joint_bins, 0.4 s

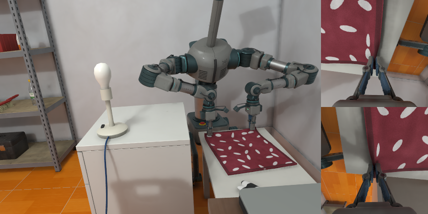R joints 127 32 -119 128 76 -67 8, 426 -100 486, -1 1 -100, 100 1 -1, 4. L joints 104 45 -96 132 68 -85 -1, 419 141 484, -1 0 -100, -100 -1 1, 5. Torso joints 13. Base. Camera 1526 -421 1031, -95 6 -32, 9 99 -9

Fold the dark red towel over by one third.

139 131 147 93 191 114 72 0 145 123 148 92 185 115 92 16 128 128 128 128
